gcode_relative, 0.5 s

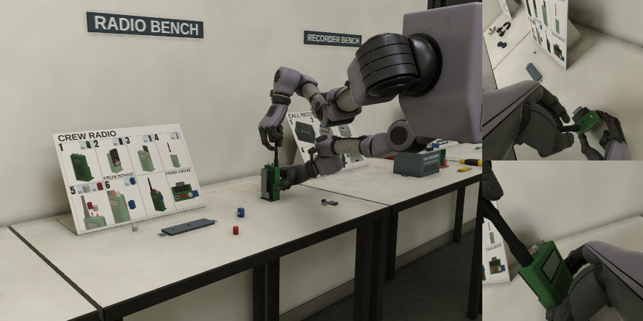R 678 105 844, -14 85 -50, 99 17 1, 54, tips 15 13 124, 24 82 125, 5 81 125, -12 43 55, -28 40 51. L 658 104 993, 2 -34 -94, 10 -94 34, 15, tips 15 -32 124, 22 -62 126, 5 -61 125, -11 -40 66, -27 -38 59. Base. Camera -640 875 1229, 88 -43 -19, -44 -90 -1

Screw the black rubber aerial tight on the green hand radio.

T1 G91 G1 X0.0 Y0.0 Z0.0 A0.0 B0.0 C0.0 S38.9
T1 M100 (index) 0.0 -1.0 0.0
T2 G91 G1 X0.6 Y0.1 Z-0.3 A0.0 B-0.2 C-0.5 S4.5
T2 M100 (thumb) -0.1 -5.1 0.2
T2 M100 (index) -0.9 7.6 0.1
T2 M100 (middle) 0.0 4.1 1.0
